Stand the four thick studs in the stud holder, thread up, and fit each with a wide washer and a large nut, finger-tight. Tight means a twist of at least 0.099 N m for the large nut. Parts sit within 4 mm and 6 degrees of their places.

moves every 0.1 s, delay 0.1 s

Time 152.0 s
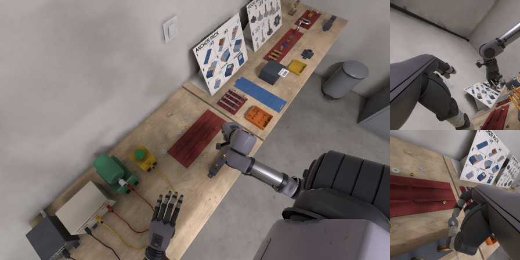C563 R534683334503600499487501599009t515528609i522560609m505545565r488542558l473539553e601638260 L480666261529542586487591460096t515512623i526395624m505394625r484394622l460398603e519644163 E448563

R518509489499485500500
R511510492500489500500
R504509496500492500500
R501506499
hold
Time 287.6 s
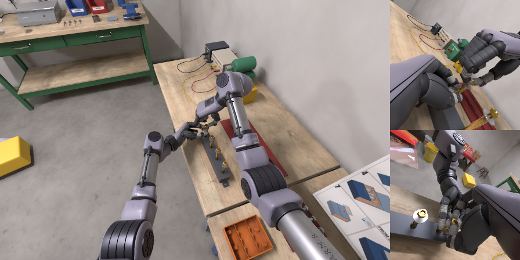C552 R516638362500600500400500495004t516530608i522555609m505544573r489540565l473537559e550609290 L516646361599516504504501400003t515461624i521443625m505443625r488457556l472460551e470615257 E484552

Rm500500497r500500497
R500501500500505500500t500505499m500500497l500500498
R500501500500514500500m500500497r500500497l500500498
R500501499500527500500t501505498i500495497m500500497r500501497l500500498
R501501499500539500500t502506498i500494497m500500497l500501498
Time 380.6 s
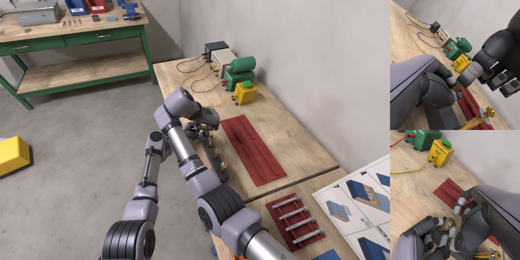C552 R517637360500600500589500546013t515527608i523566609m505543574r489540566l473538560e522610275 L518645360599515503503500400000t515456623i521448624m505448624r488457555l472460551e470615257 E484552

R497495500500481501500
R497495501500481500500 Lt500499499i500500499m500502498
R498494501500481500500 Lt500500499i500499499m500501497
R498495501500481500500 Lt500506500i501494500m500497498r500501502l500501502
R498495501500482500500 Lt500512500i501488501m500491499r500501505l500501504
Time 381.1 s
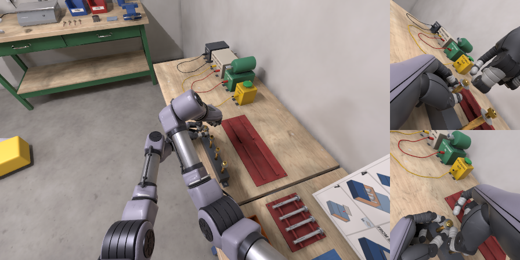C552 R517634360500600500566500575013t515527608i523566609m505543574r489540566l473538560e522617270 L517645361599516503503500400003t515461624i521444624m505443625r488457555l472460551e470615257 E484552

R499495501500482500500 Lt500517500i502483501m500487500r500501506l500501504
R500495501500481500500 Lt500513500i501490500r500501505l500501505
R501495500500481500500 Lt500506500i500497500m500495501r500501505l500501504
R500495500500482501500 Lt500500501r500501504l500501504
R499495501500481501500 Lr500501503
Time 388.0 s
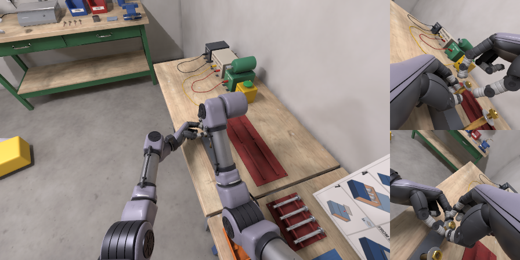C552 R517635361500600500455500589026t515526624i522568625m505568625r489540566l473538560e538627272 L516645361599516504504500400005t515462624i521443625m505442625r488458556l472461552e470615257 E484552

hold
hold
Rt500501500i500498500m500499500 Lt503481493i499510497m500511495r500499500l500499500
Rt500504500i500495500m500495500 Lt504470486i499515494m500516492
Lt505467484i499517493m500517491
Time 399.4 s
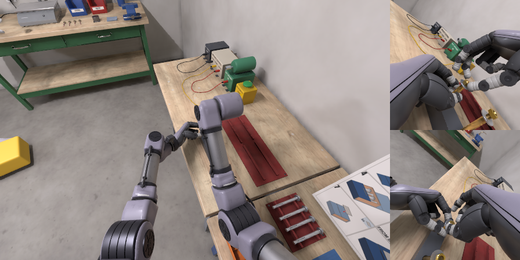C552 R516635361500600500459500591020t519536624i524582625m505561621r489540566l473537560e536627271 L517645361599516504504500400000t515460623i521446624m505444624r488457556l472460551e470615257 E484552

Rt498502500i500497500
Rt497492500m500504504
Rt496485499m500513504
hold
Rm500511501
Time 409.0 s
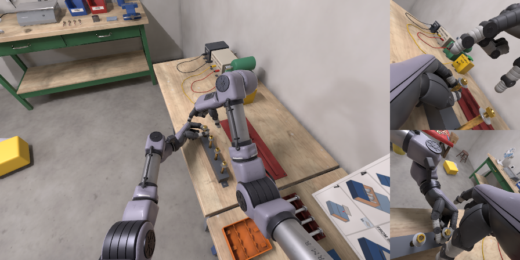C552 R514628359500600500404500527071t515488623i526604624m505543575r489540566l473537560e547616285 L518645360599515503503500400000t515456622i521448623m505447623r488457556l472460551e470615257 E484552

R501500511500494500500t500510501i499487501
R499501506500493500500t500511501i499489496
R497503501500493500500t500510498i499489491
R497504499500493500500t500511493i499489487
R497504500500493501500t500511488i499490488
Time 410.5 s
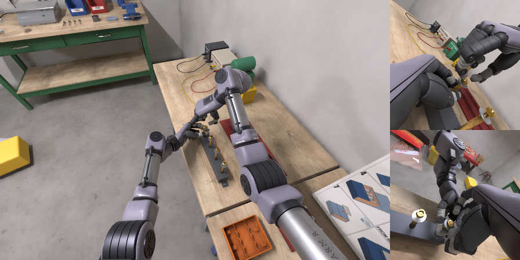C552 R515637362500600500401500488016t516524609i523567610m505544574r489540566l473538560e549606291 L518645360599515503503500400000t515456622i521448623m505447623r488457556l472460551e470615257 E484552

R497504500500496500500t500501499i500499499m500500499r500500501l500500499
Rt500500501i501504502r500500501
Rm500500502l500500501
hold
Rt500499500i500501500
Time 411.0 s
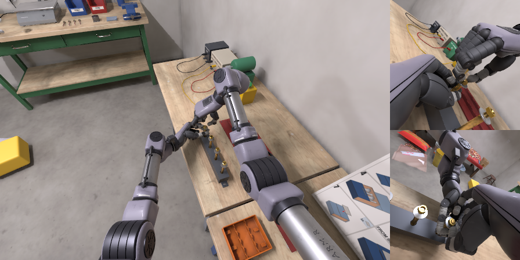C552 R515638362500600500401500483014t516526609i523567610m505544574r489540566l473538559e548603292 L518645360599515503503500400000t515456622i521448623m505447623r488457556l472460551e470615257 E484552

hold
R498501501
R500501502
R501502502
R501503501
R500503500
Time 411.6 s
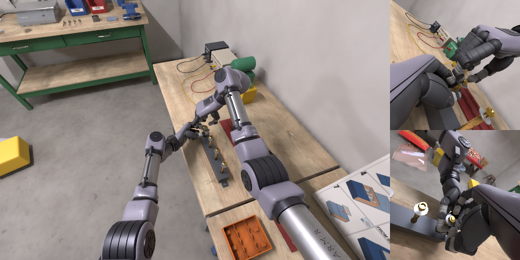C552 R516639363500600500401500483015t516526608i523567610m505544574r489540566l473538559e549602292 L518645360599515503503500400000t515456622i521448623m505447623r488457556l472460551e470615257 E484552

R500502500
R500501500
R502501500
R503501500
R504501500
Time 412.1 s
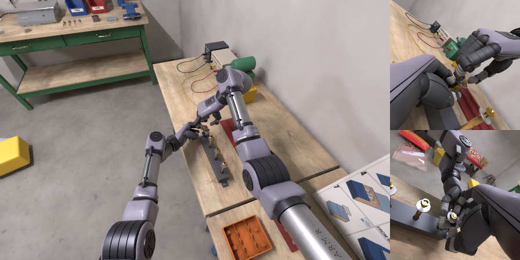C552 R518639363500600500401500483015t516526608i523568610m505544574r489540566l473538559e550603293 L518645360599515503503500400000t515456622i521448623m505447623r488457556l472460551e470615257 E484552

R504502500i500498500
R505502500
R505502500i500495499
Ri499493499
Ri499491498
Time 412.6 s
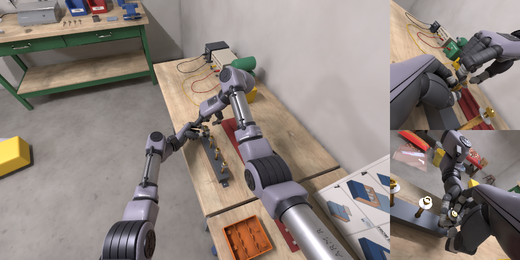C552 R520639364500600500401499484018t516526608i523573611m505544574r489540566l473538559e552603293 L519645360599515503503500400000t515456622i521448623m505447623r488457556l472460551e471615257 E484552

Ri499490498
Ri499489498
Ri499489498 Lt505472484i499513494m500513493
Ri499489497
R504503500i499488497
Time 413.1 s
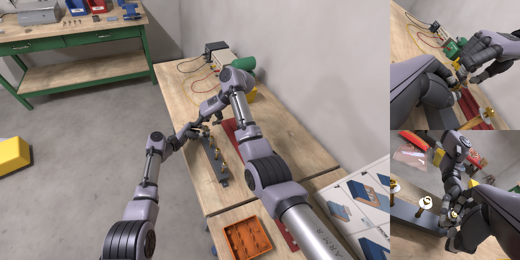C552 R520639364499600500401499483017t516526608i523571611m505544574r489540566l473538559e551603293 L519645360599515503503500400000t515456622i521447623m505447624r488457556l472460551e471615257 E484552

R506503501
R509503501i499488496
R510504501i499487496
R510504500i499486495
Ri499485495
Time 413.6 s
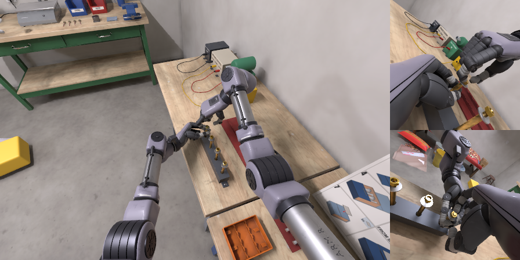C552 R521639364499600500401499483017t516526608i523572611m505544574r489540566l473538559e552603293 L519645360599515503503500400000t515455622i521446624m505447624r488457556l472460551e471615257 E484552

Ri499484494
Ri499483494
Ri499482493
R508505501i499481492
R511505501i498480492
R512505503i498480492
R512505504i498479491
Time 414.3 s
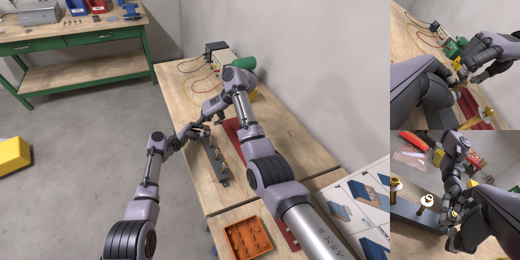C552 R522639364499600500401499483018t516526608i523573611m505544574r489540566l473538559e553603293 L519645360599515502502500400000t515455622i521446624m505447624r488457556l472460551e471615257 E484552

R511505504i498477491
Ri498476490
Ri498475489
Ri498474489
hold
Ri498475488
hold
hold
Ri498475488
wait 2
Ri498475488
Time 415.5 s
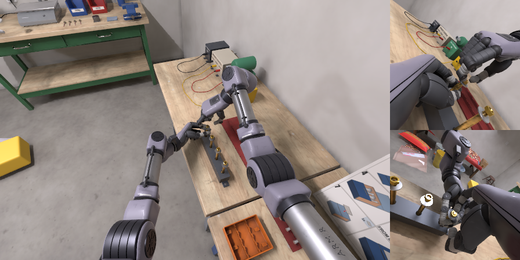C552 R521639364499600499401498483017t516526608i523572610m505544574r489540566l473538559e553601294 L519645360599515502502500400000t515454622i521445624m505446624r488457556l472460551e471614257 E484552

hold
hold
hold
hold
Ri498475487
hold
hold
R512504504
hold
hold
hold
hold
Ri498475488
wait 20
Ri498475489
hold
hold
hold
hold
hold
hold
hold
hold
hold
hold
hold
hold
Ri498475488
hold
R512504505
R512504506
R513504506
hold
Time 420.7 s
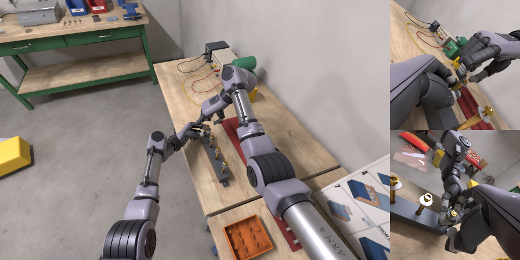C552 R521639365499600499402498483017t516526608i523572610m505544574r489540566l473538559e553600294 L519645360599515502502500400000t515454621i521445624m505446624r488457556l472460551e471614257 E484552

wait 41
Ri498475487
hold
hold
hold
hold
hold
hold
hold
hold
hold
hold
hold
hold
hold
R513504504501506498500
R514504503501512498500
R514504502500515499500i498475488
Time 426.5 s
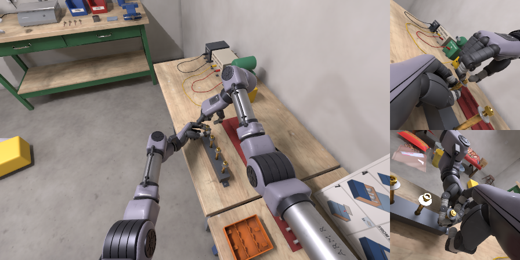C552 R519641367499600500401499487017t516526608i523572610m505544574r489540566l473538559e549604295 L517648362599515501501500400000t515454622i521445624m505446625r488457556l472460551e467617260 E484552

R514503502500514499500
R514503502500509498500
hold
hold
hold
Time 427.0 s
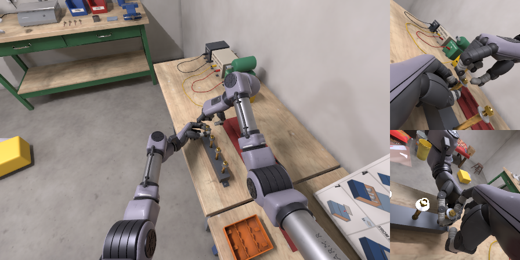C552 R519641366499600500400499505017t516526608i523572610m505544574r489540566l473538559e551612291 L517648362599515501501500400000t515454622i521445624m505446625r488457556l472460551e467617260 E484552

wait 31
R507503501
R501503499
R497503497500503499500
R495502495500506499500
R494500494500509500500
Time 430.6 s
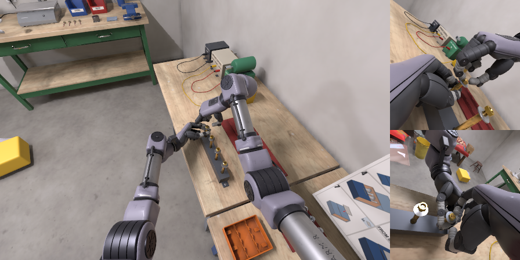C552 R519639364500600500400500507013t516526608i522563608m505544574r489540566l473538559e553611289 L519645360599515502502500400000t515454622i521446624m505447624r488457556l472460551e471615257 E484552

R493498494500511500500i499487491
R493496493500514500500i499491493
R494494493500517500500i500494496
R493492492500518500500i501511507 Lt505473485i499515494m500513492
R493491493500518500500i501515509
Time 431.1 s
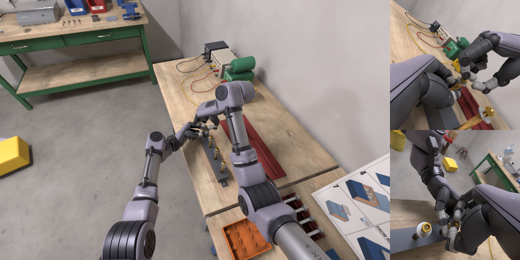C552 R516637360500600500406500533006t516526608i521550600m505544574r489540566l473538559e549620283 L518645360599515503503500400000t515454621i521447624m505448624r488457556l472460551e470615257 E484552

R494491494500518501500i501515508
R495492495500517501500 Lm500514492
R495495497500510500500 Li499515493
hold
Li499516493
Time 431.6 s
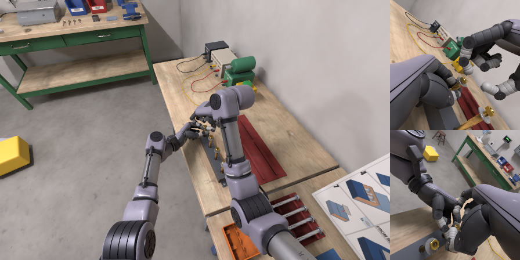C552 R514633357500600500417500556014t516526608i523567609m505544574r489540566l473538559e544625277 L518645360599515503503500400000t515454622i521447624m505448624r488457556l472460551e470615257 E484552

R498500500500500500500 Lt505472484
Lt504478489i499512495m500510494
R498499501500495500500 L491500502t501492497i500504498m500504498
R498498501500490500500 L492500502t500501500i500499500m500499500
R498496502500489500500
R499496502500489500500 Lt500500499
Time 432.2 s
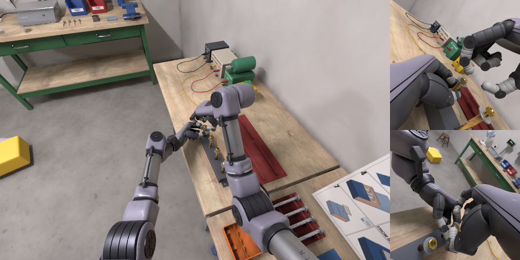C552 R515633357500600500414500550015t516526608i523567609m505544574r489540566l473538559e545624278 L518645360599515503503500400000t515455622i521446625m505447625r488457556l472460551e471615257 E484552

R500496503500488501500 L491500501t500499499i500500499m500500499
R500496503500488501500 L489499501t500501499i500498499m500499498
R500496504500489500500 L485499501t500506500i501493499m500495498r500501503l500501502
R499497504500489500500 L481498500t501512500i501488500m500491498r500502506l500501504
R500498504500488500500 L482498500t501517501i501485500m500487499r500503507l500501504
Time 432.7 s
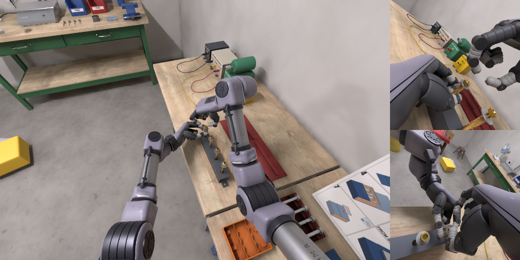C552 R515631359500600500405500531015t516526608i523567609m505544574r489540566l473538559e548618283 L516645361599516503503500400007t514462623i522440625m505440625r488457556l472460552e469616256 E484552

R502499504500489500500 L487497500i501488501r500501506l500501505
R504500505500489500500 L490497500t500509501i500495501m500493501r500500504
R503500505500490500500 L491498500m500498501r500500503l500501503
R501499503500494500500 L494499500i500502500m500500501l500501502
Li500501500
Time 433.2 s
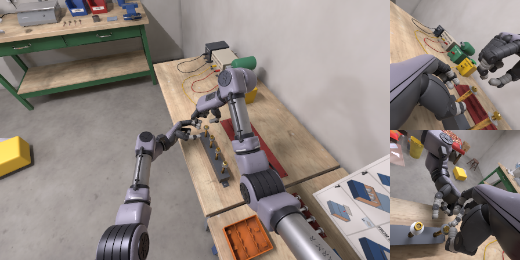C552 R516630361500600500400500510015t516526608i523567609m505544574r489540566l473538559e550611288 L508644360599516504504500400037t515479624i523427625m505427625r489460565l473462558e467618255 E484552

R500500500
hold
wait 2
R501500500
R502500501
hold
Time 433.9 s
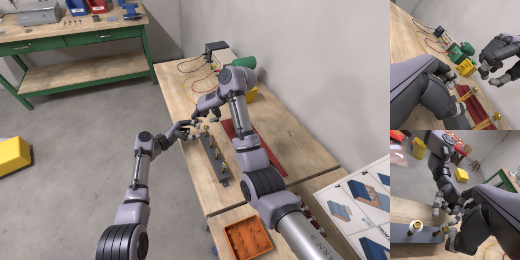C552 R516630362500600500400500508015t516526608i523567609m505544574r489540566l473538559e550610289 L508644360599516504504500400037t515479624i523427625m505427625r489460566l473462559e466618255 E484552

hold
hold
B497500500
B487499500
B473499500
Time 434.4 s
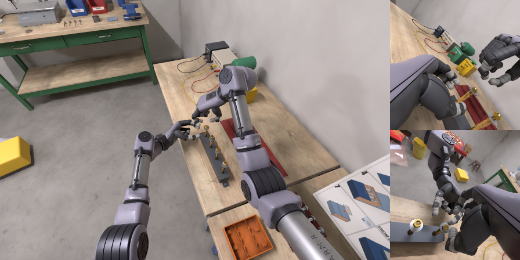C552 R517630362500600500400500508015t516526608i523567609m505544574r489540566l473538559e550610289 L508644360599516504504500400037t515479624i523427625m505427625r489460566l473462559e466618255 E484552

B464498500
B465498500
B479499500
hold
hold
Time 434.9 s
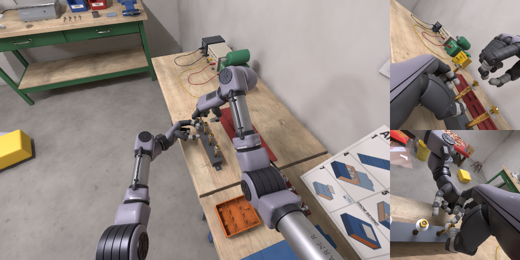C552 R513632364500600500400500509015t516526608i523567609m505544574r489540566l473538559e545611293 L504646363599516502502499400037t515479624i523427625m505428625r489460566l473462559e460619260 E484552

R499498503
hold
hold
hold
hold
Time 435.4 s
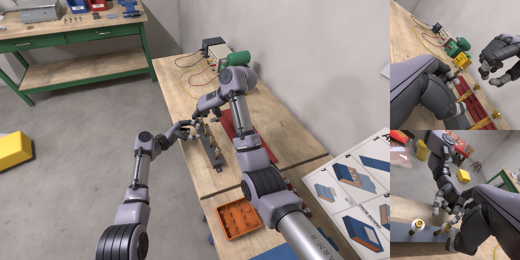C552 R513631364500600500400500509015t516526608i523567609m505544574r489540566l473538559e546611291 L504645363599516502502500400037t515479624i523427625m505428625r489460566l473462559e461618259 E484552

hold
hold
R500502500500497500500t500501500 L502500500
R500504501500494500500i500499500 L504500501
R500506501500492500500 L507500501
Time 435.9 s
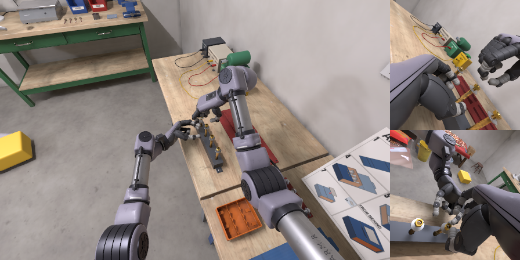C552 R513631364500600500400500506014t516526608i523567609m505544574r489540566l473538559e546610291 L505644363599516502502500400037t515479624i523427625m505428625r489460566l473462559e462618258 E484552

R500507501500492500500 L509501500
R500508501500493500500 L510502500
R499509501500493500500 L510503501
R499509500500493500500 L510501501
R500507500500493500500 L509501501
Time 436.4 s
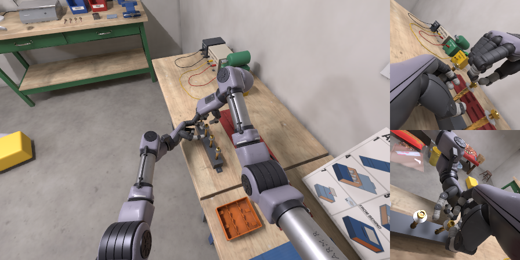C552 R513636365500600500400500492013t516527608i523566609m505544574r489540566l473538559e546606293 L510645363599516502502500400037t515479624i523427625m505428625r489460566l473462559e463616259 E484552

R501506500500493500500 L507502500
R500504500500492500500 L504502500
R500502500500492500500 L502501500
R500501500500493500500 L502500501
hold
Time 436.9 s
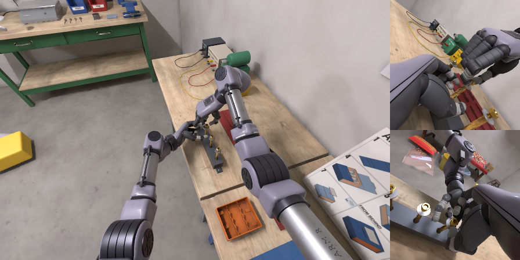C552 R513638365500600500403500478013t516527608i523566609m505544574r489540566l473538559e545601295 L513646363599516502502500400037t515479624i523427625m505428625r489460566l473462559e465615260 E484552

L500500500
hold
hold
L499500500t500499500i500502500m500502500
L498499499t500495500i500505500m500505500
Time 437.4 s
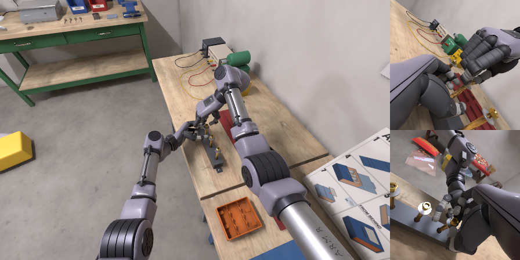C552 R513638365500600500403500476013t516527608i523566609m505544574r489540566l473538559e545600296 L513646363599516502502500400037t515479624i523428625m505428625r489460566l473462559e465614260 E484552

Lm500505500
Lt500496500i500505500m500505500
Lt500496500i500505500m500505500
R500500501 Li500505500m500505500
Lt500496500i499505500m500505500
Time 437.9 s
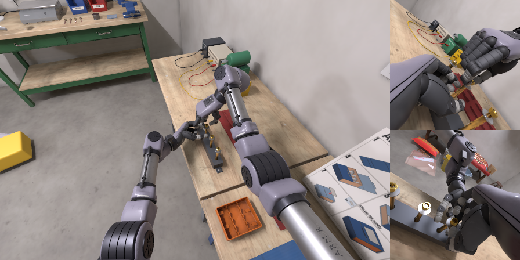C552 R513638365500600500403500476013t516527608i523566609m505544574r489540566l473538559e545600296 L512646363599516502502500400023t515473624i522435625m505435625r489460566l473462559e465616260 E484552

Lt500496500i499505500m500505500
Lt500496500i499505500m500505500
Lt500496500i499506500m500506500
Lt500496500i499506500m500501500
Lt500496500i500501499
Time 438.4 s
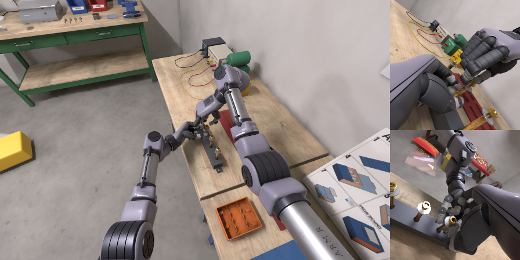C552 R513638365500600500403500476013t516527608i523566609m505544574r489540566l473538559e545599296 L512646363599516502502500400011t515468624i521442626m505441626r489460566l473462559e465616260 E484552

Lt500496500i500500499m500499499
Lt500496500
Lt500496500
Lt500499499m500502499
Lt501493497i500505498m500505498r500500499l500500499
Lt501487495i499508497m500508497r500500497l500500497
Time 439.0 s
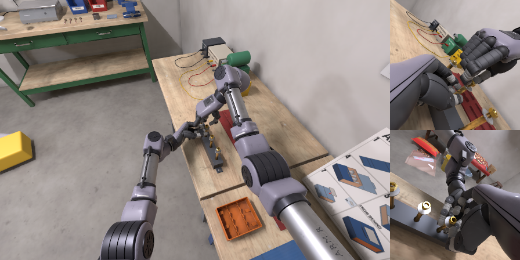C552 R513638365500600500403500476013t516527608i523566609m505544574r489540566l473538559e545599296 L512646363599516502502500400008t515463625i521441626m505440625r489460566l473462559e465616260 E484552

Lt502484494i499509496m500509496
Lr500500497
Li499508498r500500497l500500498
Li499508498l500500498
R500500499 Lr500500497l500500498
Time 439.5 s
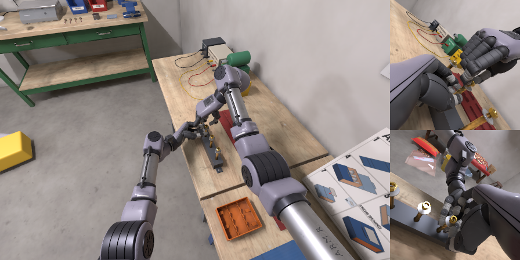C552 R513638365500600500403500476013t516527608i523566609m505544574r489540566l473538559e545599296 L512646363599516502502500400005t515462623i521442625m505442625r489460562l473462556e465616260 E484552

R499500497500502500500 Lr500499497l500499498
R498500496500503500500
Lm500507497r500499498l500499498
hold
R500500500 Lr500499498l500499498
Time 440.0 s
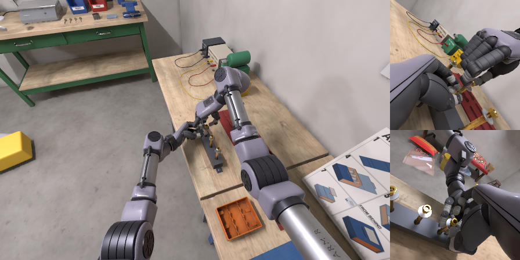C552 R513638364500600500402500478013t516527608i523566609m505544574r489540566l473538559e545603294 L512646363599516502502500400005t515462623i521442625m505442625r488459558l473461553e465616260 E484552

hold
Rt500502500i500497500
Rt500504500i500495500
hold
Rt500503500i500495500
Rt500502500i500495500
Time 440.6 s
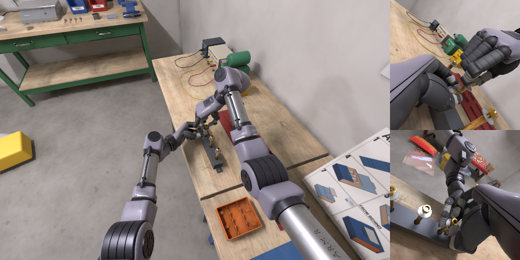C552 R513638364500600500402500478008t516530608i522562609m505544574r489540566l473538559e545603294 L512646363599516502502500400005t515462623i521442625m505442625r488458556l472460551e465616260 E484552

Rt500502500i500495500
Rt500503500i500495500
Rt500498500i500495500
R500500499500507500500t500501499i500498499
R501500500500525500500t501505498i500496497m500500497r500500498l500500498
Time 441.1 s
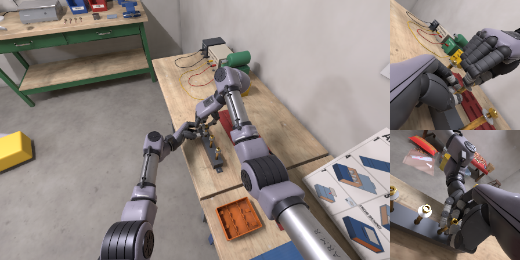C552 R513638364500600500402500478003t516531609i522556610m505544574r489540566l473538559e545603294 L512646363599516502502500400005t515462623i521442625m505442625r488458556l472460551e465616260 E484552

R502501500500539500500t501510496i500495495r500500497
R502501499500547500500m500500497l500500497
R501500499500550500500t501509496i499492496m500500497r500500497 Lt502486495i499509496r500499500l500499500
R501500499500553500500m500500497r500500497l500500498
R501500499501552500500t503508497m500500497l500500498
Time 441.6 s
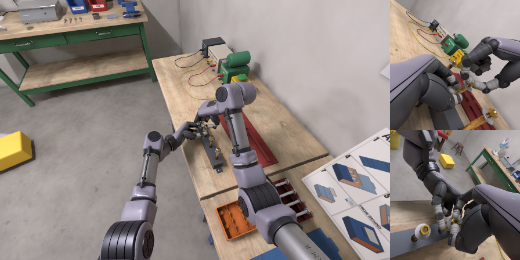C551 R513638366500600499412500547001t514533608i522555608m505544571r489540563l473538556e544623285 L511645365599516503503500400005t515462623i521442625m505442625r488458556l472460551e465616261 E484552

R501500499500552499500m500500497r500500497l500500498
R501501498500553499500
R501500498500553499500m500500497r500501497l500501498
R501501497500553499500
R500501497499552498500m500500497r500501498l500501498
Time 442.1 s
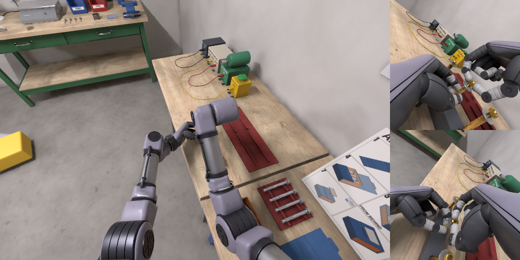C552 R514638363498600500493500600001t515534608i522555609m505544566r489540559l473538554e528629269 L512646363599516502502500400005t515462623i521443625m505442625r488457556l472459551e465616259 E484552

R499501496499552498500
R499501496499552498500m500501498r500501498l500501498
R498501496499552499500
R498501497499551499500
R498501497499549499500
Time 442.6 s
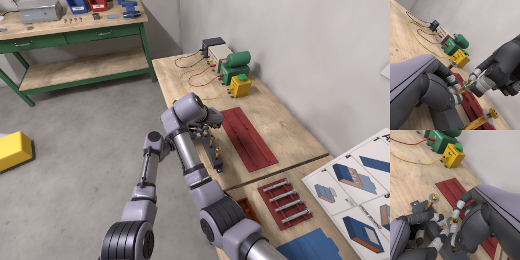C552 R514638362498600500580501560001t515534608i522556610m505545563r488542556l472540551e518617274 L512646363599516502502500400005t515462624i521443625m505442625r488457556l472459551e465616259 E484552

R499500497499533499500
R500500497499513499500
hold
hold
Rt501506498i499492496r500501500
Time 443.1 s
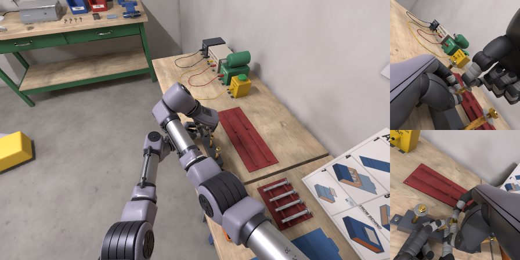C552 R514638362500600501599500514002t516534608i522556610m505545563r488542556l472540551e518602282 L512646363599516502502500400005t515463624i521443625m505442625r488457556l472459551e465616259 E484552

Rt501503499i500497498
Rt500499500i500500501r500499500
Ri500501500r500499500
hold
Rt500499499i500501499
Rt500498499i500502499
Rt500494500i501507499m500499502r500500502l500499502
Rt500494500i501510499m500499506r500499505l500499504
Rt500496501i501507500r500500507l500498506
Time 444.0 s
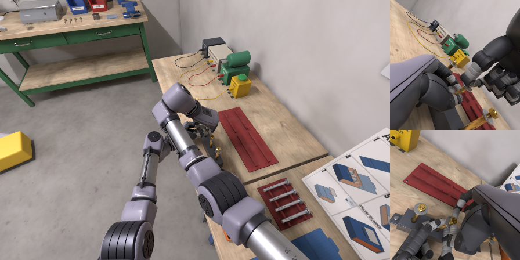C552 R514638361500600500599500515007t516530607i522560609m505545563r488542556l472540551e518603282 L512646363599516502502500400005t515462624i521443625m505442625r488457556l472459551e465616260 E484552

R500500500500498500500t500499501i500503501m500500506r500499505l500498505
R499500501500483500500i500499501m500500506r500499505l500499504
R499500500500463500500r500499504l500500503
R501501499500452500500
R502501500500448500500m500500501
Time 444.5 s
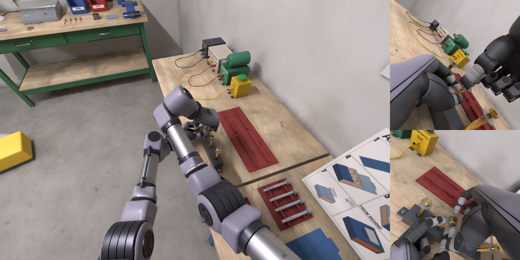C552 R513638362499600500591501541014t516526609i523566610m505544573r489540565l473537558e518611277 L512646363599516502502500400005t515462624i521443625m505442625r488457556l472459551e465616259 E484552

R501500502500447500500
R501500502501447499500
R501500501501447500500
R501500501500448500500
R501500502500448500500 Lt503485495
